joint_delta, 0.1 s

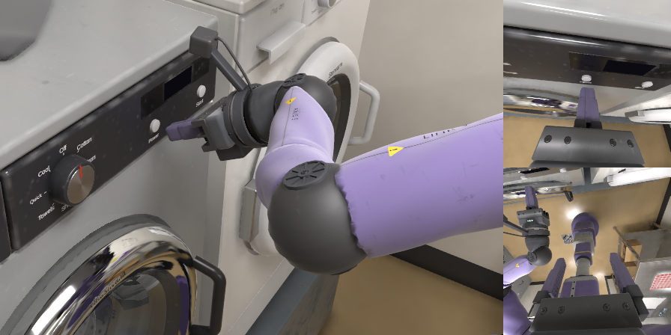R joints 101 25 -70 83 -83 115 -118, 370 -78 1304, 0 0 -100, 0 -100 0, 68. L joints 61 31 -84 100 3 -69 84, 474 68 1105, 86 0 -50, -1 -100 0, 0. Torso joints 555. Camera 105 646 1548, 34 -74 -58, -87 -48 9

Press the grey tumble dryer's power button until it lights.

L497499502486492516504501
